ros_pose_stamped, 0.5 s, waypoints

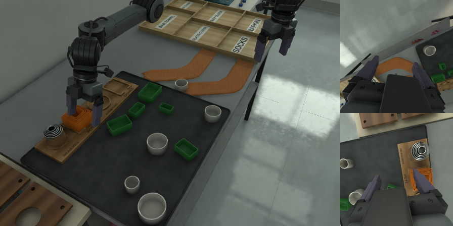R 338 -679 131, 21 -27 -94, -79 -62 0, 89. L 390 -38 231, 0 0 -100, 0 -100 0, 94. Base. Camera 992 -665 744, -65 28 -71, 39 92 0
right_pose: {position: {x: 0.3377, y: -0.6788, z: 0.1308}, orientation: {x: 0.885, y: -0.431, z: 0.155, w: 0.078}}
right_gripper: {position: 0.0893}
left_pose: {position: {x: 0.3902, y: -0.0382, z: 0.2312}, orientation: {x: -1.000, y: 0.000, z: 0.000, w: 0.000}}
left_gripper: {position: 0.0940}
base: {forward: 0.0000, left: 0.0000, turn_left: 0.000}

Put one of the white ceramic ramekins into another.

right_pose: {position: {x: 0.5195, y: -0.6186, z: 0.1167}, orientation: {x: 0.885, y: -0.431, z: 0.156, w: 0.077}}
left_pose: {position: {x: 0.3902, y: -0.0383, z: 0.2312}, orientation: {x: -1.000, y: 0.000, z: 0.000, w: 0.000}}
